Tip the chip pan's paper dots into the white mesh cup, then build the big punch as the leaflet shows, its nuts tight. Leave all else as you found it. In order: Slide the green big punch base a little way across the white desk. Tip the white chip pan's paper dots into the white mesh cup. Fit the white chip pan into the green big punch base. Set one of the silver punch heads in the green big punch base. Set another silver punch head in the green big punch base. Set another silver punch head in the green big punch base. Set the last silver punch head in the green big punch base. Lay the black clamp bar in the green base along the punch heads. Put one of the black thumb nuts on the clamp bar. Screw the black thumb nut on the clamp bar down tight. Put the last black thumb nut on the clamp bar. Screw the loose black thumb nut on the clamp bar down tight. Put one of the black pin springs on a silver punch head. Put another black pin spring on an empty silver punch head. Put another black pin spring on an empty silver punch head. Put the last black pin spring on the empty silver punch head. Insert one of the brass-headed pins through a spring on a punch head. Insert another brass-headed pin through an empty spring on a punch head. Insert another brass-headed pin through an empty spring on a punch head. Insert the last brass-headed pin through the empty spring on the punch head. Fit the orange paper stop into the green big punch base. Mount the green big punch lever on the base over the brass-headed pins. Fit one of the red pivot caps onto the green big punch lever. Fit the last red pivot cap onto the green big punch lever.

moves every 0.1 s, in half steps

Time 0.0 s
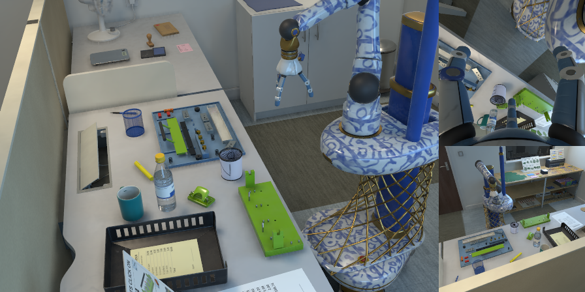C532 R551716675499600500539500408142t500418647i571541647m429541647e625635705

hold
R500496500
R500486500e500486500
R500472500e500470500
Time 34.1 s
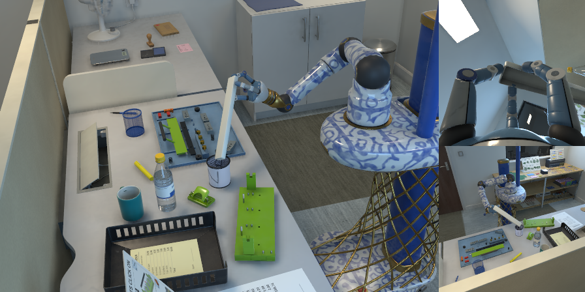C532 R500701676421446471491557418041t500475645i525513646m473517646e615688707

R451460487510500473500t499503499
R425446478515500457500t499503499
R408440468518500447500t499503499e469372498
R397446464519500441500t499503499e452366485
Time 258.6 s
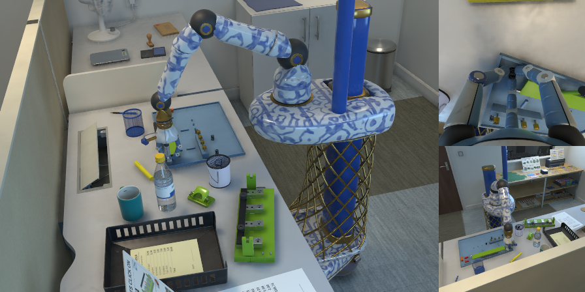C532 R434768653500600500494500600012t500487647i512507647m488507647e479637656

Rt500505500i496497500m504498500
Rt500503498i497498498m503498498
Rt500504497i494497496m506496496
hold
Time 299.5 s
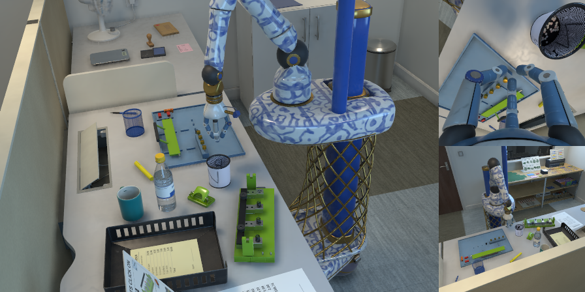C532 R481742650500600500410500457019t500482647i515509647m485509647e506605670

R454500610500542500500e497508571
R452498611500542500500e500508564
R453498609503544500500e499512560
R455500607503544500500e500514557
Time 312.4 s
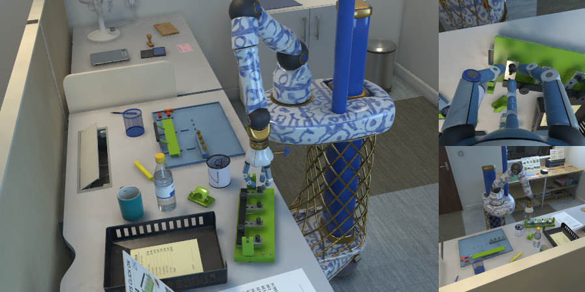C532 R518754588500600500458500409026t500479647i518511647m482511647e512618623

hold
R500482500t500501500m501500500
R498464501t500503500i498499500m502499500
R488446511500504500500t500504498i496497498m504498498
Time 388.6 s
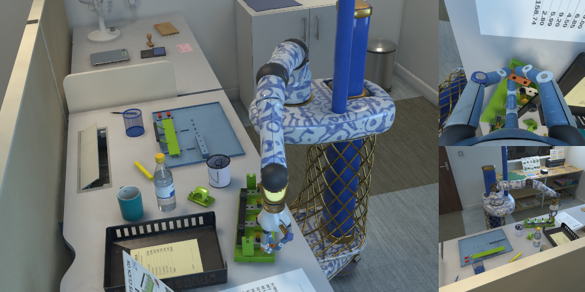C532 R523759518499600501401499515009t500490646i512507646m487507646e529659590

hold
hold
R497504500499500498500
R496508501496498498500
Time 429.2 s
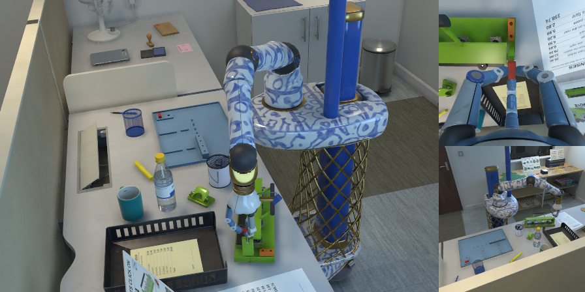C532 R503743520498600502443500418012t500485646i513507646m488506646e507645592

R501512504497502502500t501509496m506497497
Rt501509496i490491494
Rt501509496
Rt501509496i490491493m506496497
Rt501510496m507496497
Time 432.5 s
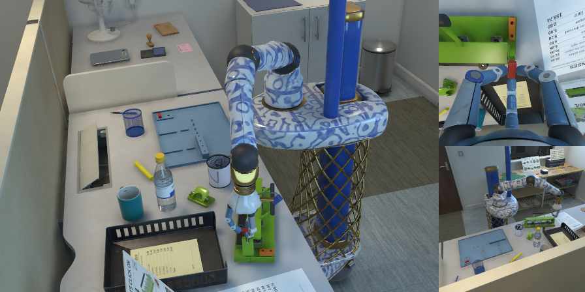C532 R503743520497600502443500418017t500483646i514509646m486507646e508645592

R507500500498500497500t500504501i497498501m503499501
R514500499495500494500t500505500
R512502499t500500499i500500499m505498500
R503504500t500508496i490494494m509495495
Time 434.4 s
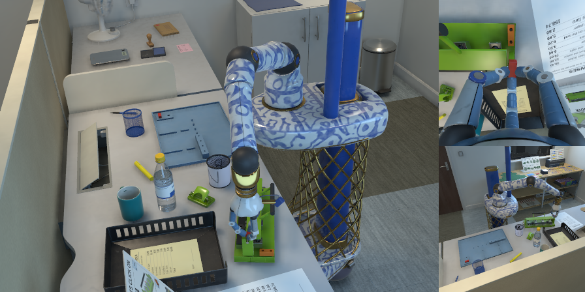C532 R505746520500600500443500418008t500487646i511508646m491505645e507646592

Ri474480479
hold
hold
hold
R500502503
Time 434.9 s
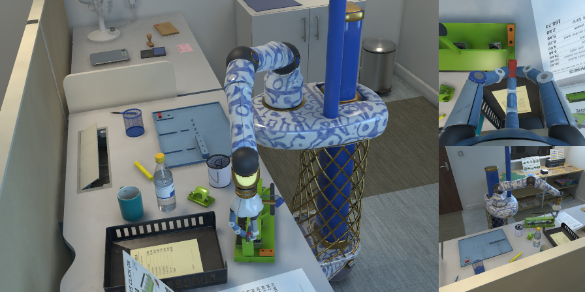C532 R505747520500600500443500418008t500487646i511508646m491505645e507646592

hold
R500500500i474479478
hold
hold
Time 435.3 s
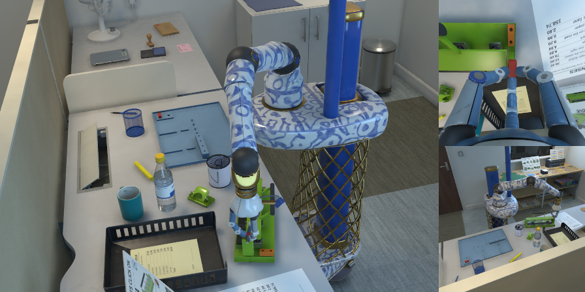C532 R505747520500600500443500418008t500487646i512508646m491505645e507646592

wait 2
R500502500t501524485i473478476m525486480
Rt501525484i472478475
Ri472477475m526485479
Rt501526483i471477473
Rt501527483i470477473m527485478
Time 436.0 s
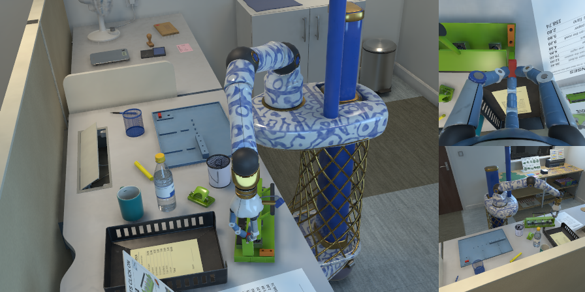C532 R505747520500600500443500418008t500487646i512507646m491505645e507646592

Rt501527482i470476472m527484477
Rt501528482i469476471m528484477
Rt501529480i468476469m529484475
R500506500t501529480i468475469m529483475
R500510500t501530479i467475467m529483474
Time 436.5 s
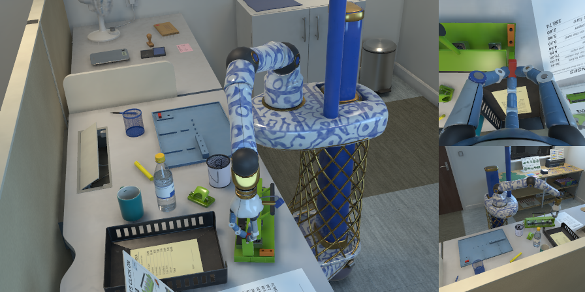C532 R505747520500600500443500418008t500488646i512507646m491505645e507646592

R501512502t501531478i466474465m531482472
R501514502t501531478
Rt501531478i466474466
hold
hold
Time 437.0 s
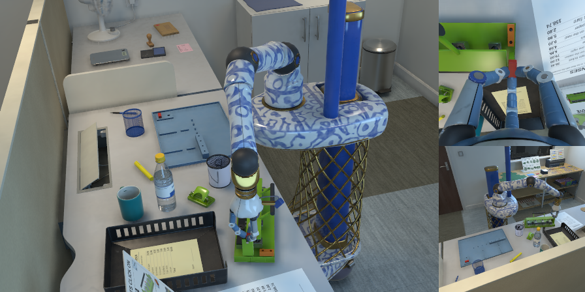C532 R505747520500600500443500418007t500488646i511508645m491505645e507647592

R500504500
R500496500t501526483i471476474m525485480
R501488502t501522487i477479480m520488486
R501482502t501519490i480480484m516491490
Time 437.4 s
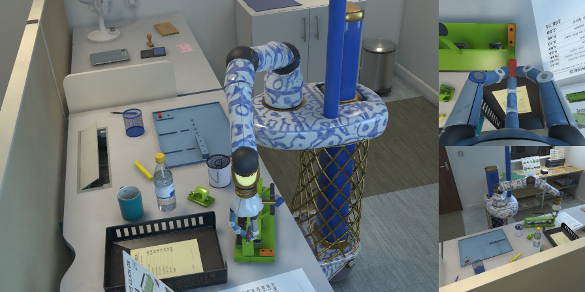C532 R505746520500600500443500418008t500487646i512507646m491505645e507646592

R500486500t501517491i482482486m513492492
Rt501516491i484483487m511494493
Rt501515492i485484488m509495494
Rt501514492i486485489m508495495
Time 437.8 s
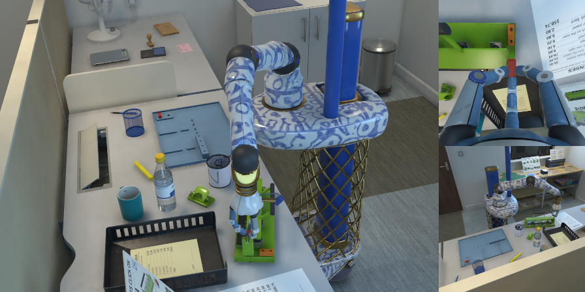C532 R505745520500600500443500418009t500486646i513507646m491505645e508645592

Rt501514493i487485490m507496496
Rt501513493i487486490m506496496
Rt501513494i487486491m505496497
Rt501513493i487487491
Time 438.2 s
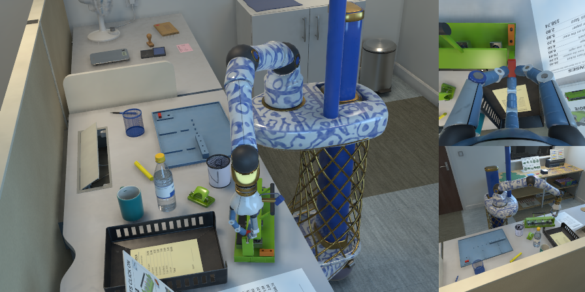C532 R505745520500600500443500418010t500486647i513507646m491505645e508645592

R500500500499500498500t501513493
R496500501499500496500t501513493i488487491
R492502503499502491500t501513494m505497498
R490502503498502487500t501513494m504497498e469512512
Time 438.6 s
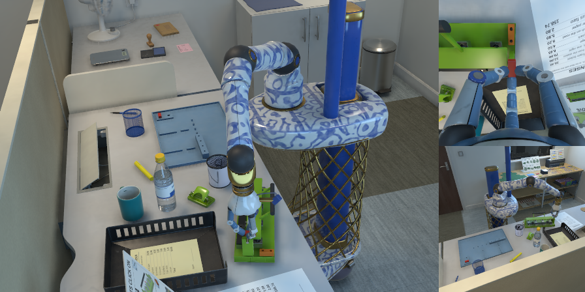C532 R504745520504600499443502418010t500486647i513507646m490505646e506646593

R488502501497502485500t501513494e468514514
R487502502496502488500t501513493e473514510
R490504503497502490500t501513493
Rt501513493
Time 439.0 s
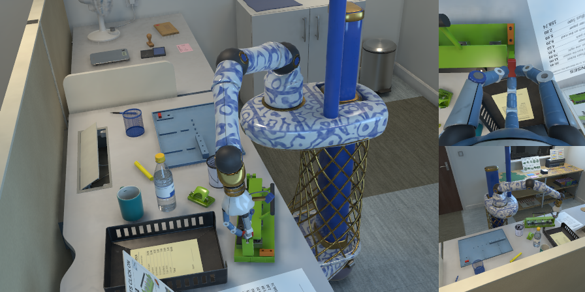C532 R502746520512599497442505419010t500486647i513507646m490505646e500648595

Rt501513494
Rt501512494
Rt501512494
Rt501513494
Rt501513494
R500498500t501513494m504496498
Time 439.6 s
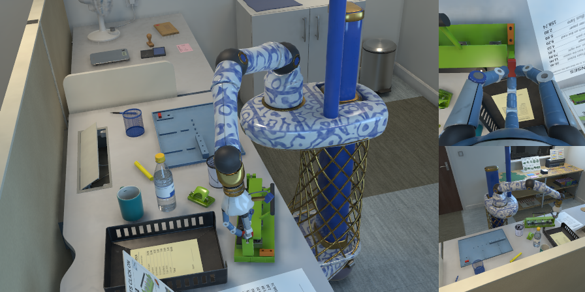C532 R502746520513599497442505419010t500486647i513507646m490505646e499649596

Rt501513494
Rt501513493
R500502500t501513493m504496497
R500504500500502500500t501513493
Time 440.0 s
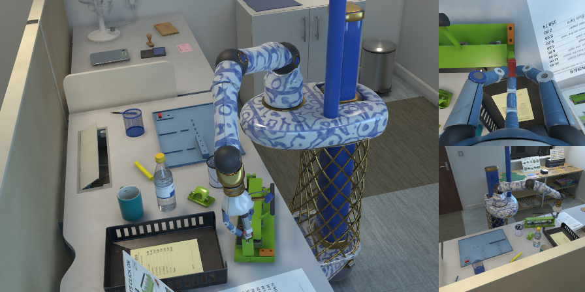C532 R502746520513599497442505419010t500486647i513507646m490505646e500649596

R498508501498504501500t501513493
R498508501t501513494i488488492
R500508500t501513494
R500508500
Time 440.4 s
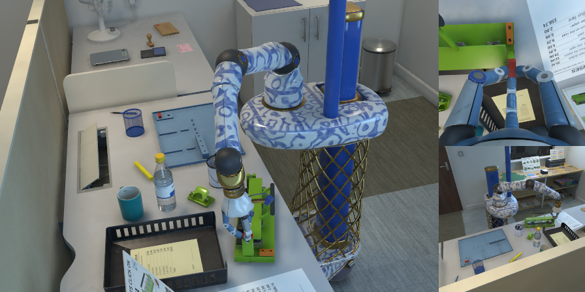C532 R502748520512599496440504420010t500486647i513507646m490505646e499649595

hold
hold
hold
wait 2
R500502500
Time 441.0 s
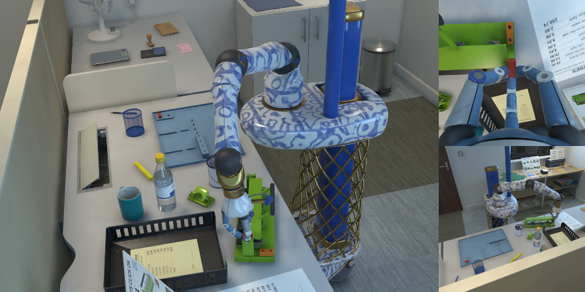C532 R501748520512599496440504420010t500486647i513507646m490505645e499649595

hold
hold
R500502500
hold
hold
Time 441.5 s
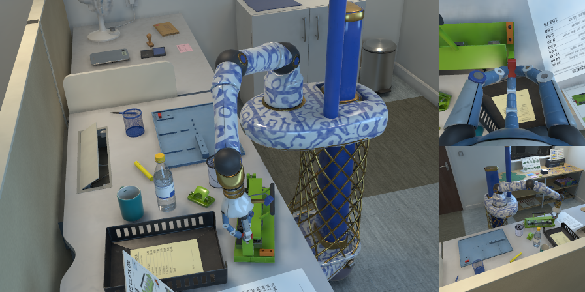C532 R501748520512599496440504420010t500486647i513507646m490505645e499649595

hold
hold
Rt501518490i484484487m508494495
R500498500t501517491i482487488m511493494
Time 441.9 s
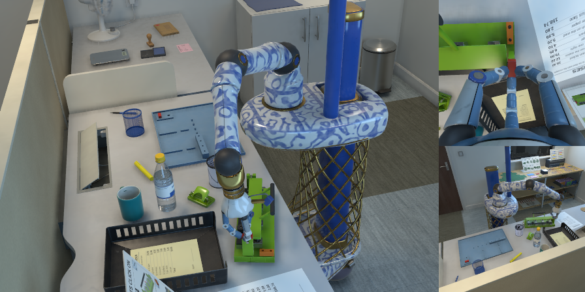C532 R501748520512599496440504420009t500486647i512507646m490505645e499649595

Rt500506497i494495497m504498498
Rt500499500i501500500m499500500
Rt500498500i502500500m498501500
Rt500498500i502501500m498501500
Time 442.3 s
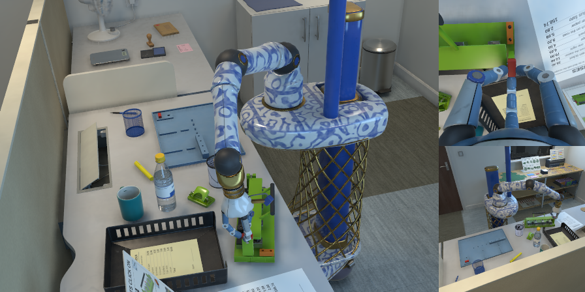C532 R501748520512599496440504420014t500484647i514508647m489505645e499649595

Rt500498500i502501500m497502500
Rt500495500i505503500m494503501
Rt500491500i507504500m491506501
Rm492505501
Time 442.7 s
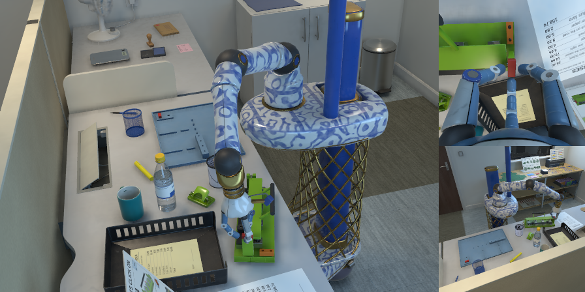C532 R501748520512599496440504420028t500477647i520511647m482510646e499649595

hold
Rt500499500m497502500
hold
R500498500
R500490500
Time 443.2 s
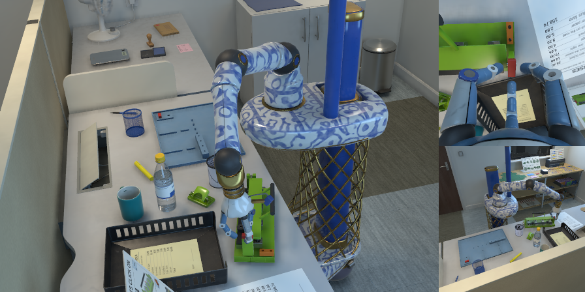C532 R501748520512599496440504420034t500474647i522512647m478512646e499649595

R500480500501500502500
R506476501502500506500
R512480499504500512500
R516486495505502516500
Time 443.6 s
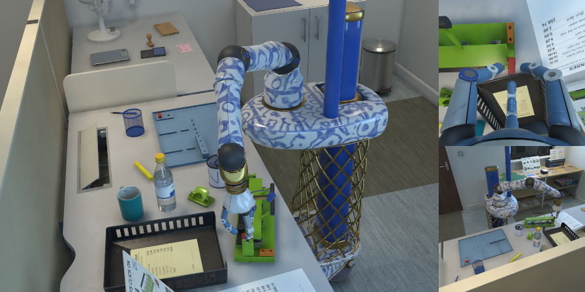C532 R502744520509600497440503420034t500474647i522512647m478512646e502646595

R516492495505502516500
R510496497503500510500
hold
hold
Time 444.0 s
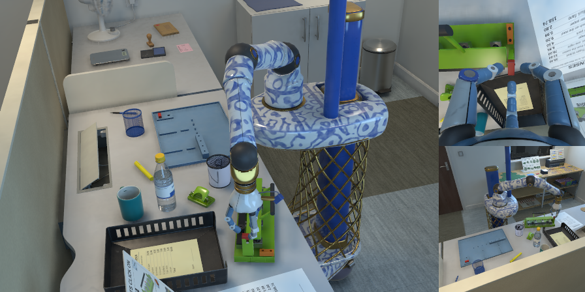C532 R504743520500600500440500420034t500474647i522513647m478512646e507644593

hold
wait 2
Rt500504500i497499500m502499500
Rt500506500i495497500m504498500
Rt500506500
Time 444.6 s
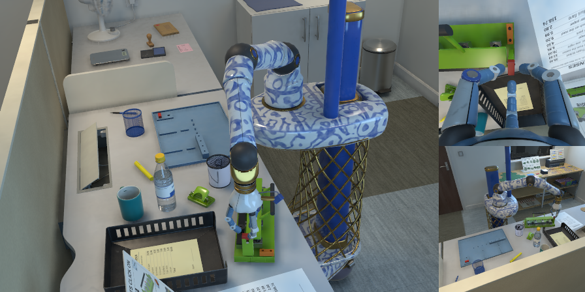C532 R504743520500600500440500420027t500479647i519511647m480511646e507644593

Rt500506500i495497500m504498500
Rt500506500i495497500m504498500
Rt500506500i495497500m504498500
Rt500506499i495497499m504498500
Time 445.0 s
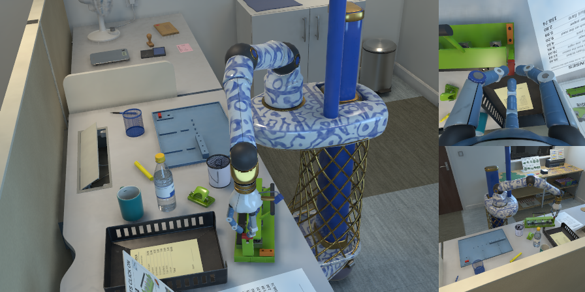C532 R504743520500600500440500420015t500486647i513508647m485509647e507644593

Rt500506500i495497500m504498500
Rt500505500i495497500m504498500
Rt500505500i496498500m504498500
Rt500506500i495497500m504497500
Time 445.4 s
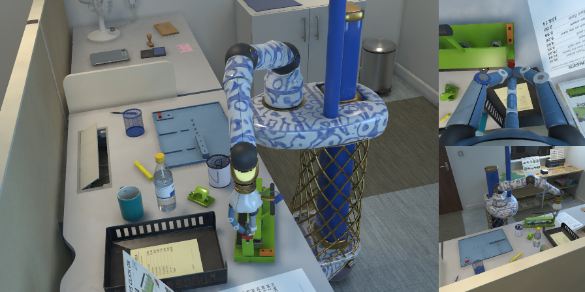C532 R504743520500600500440500420004t500493647i508505647m489507647e507644593

Ri495497500m504497500
R510500500m504497500
R554506496t500502499m505497500
R595514490m504498499
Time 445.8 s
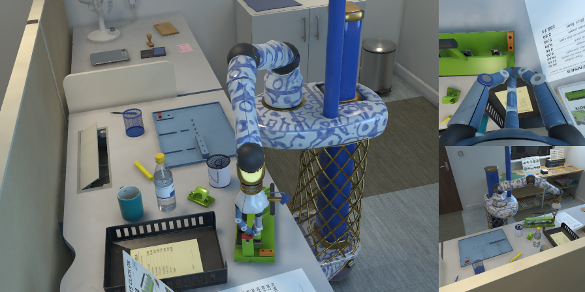C532 R512744519500600500440500420000t500493648i507505648m492504648e509644592

R576516492t500509495i489493493m509495494
R528514497t500516490i479488485m518490487
R500508500t500528480i467480469m530483472
R498504501t500533474i461477458m536479462
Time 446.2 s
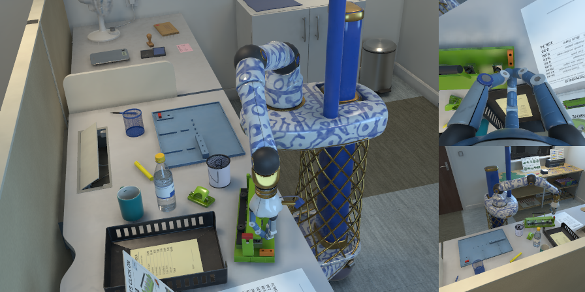C532 R518746518500600500440500420000t500496647i505504647m494504646e513644590

hold
Rm535479464
hold
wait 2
R500502500
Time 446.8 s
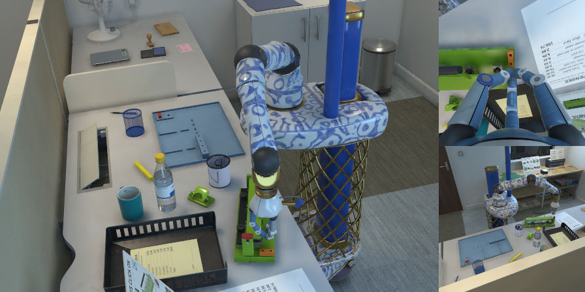C532 R518747518500600500440500420000t500496646i504504647m494504646e513644590

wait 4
R500500500
hold
hold
hold
R500502500
hold
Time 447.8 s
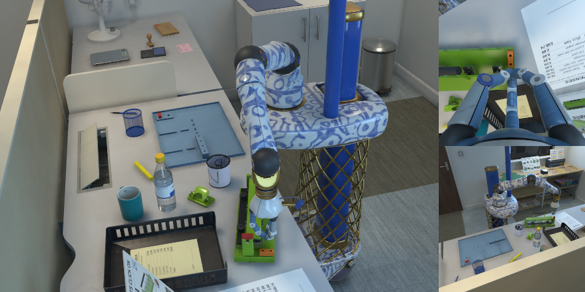C532 R518747518500600500440500420000t500496646i504504647m494504646e513645589

hold
R500500503
hold
R500500500
hold
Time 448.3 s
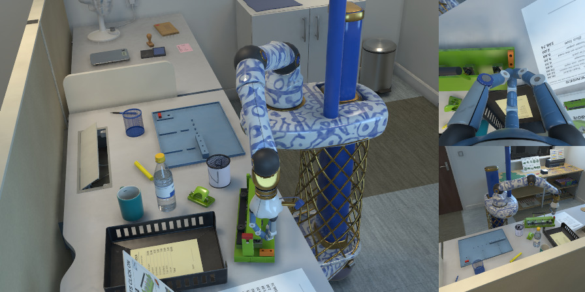C532 R518748518500600500440500420000t500496646i504504647m494504646e513645589

hold
hold
R500502500
hold
hold
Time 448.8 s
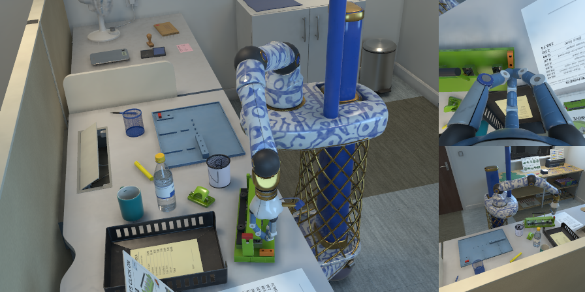C532 R519748518500600500440500420000t500496646i504504647m494504646e513645589

hold
R498504501
R498510501
R500510500
R500508500
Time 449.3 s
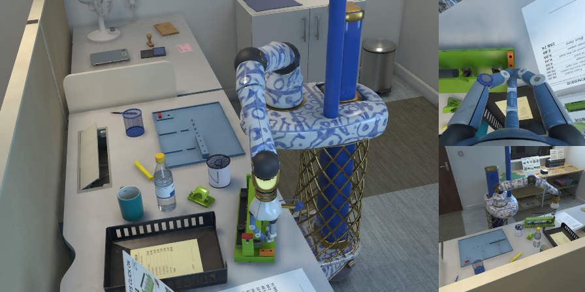C532 R518750518500600500440500420000t500496646i504504647m494504646e513646589

hold
hold
hold
R498486501
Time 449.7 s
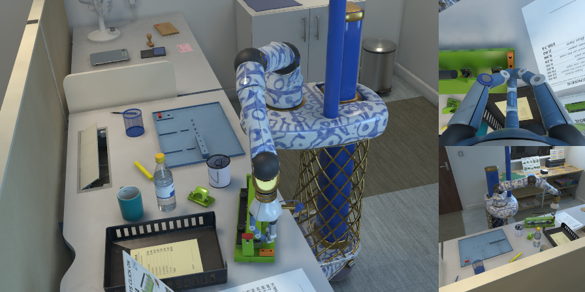C532 R518750518500600500440500420000t500496646i504504647m494504646e513646589

R493474500
R482468503
R474470504
R461480504
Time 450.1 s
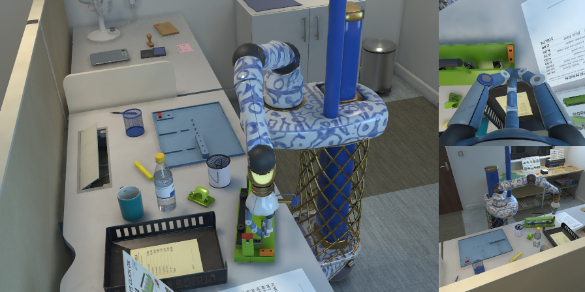C532 R515744519500600500440500420000t500496646i504504647m494504646e512643591

R451490504
R452496505
R462498505
R480502503
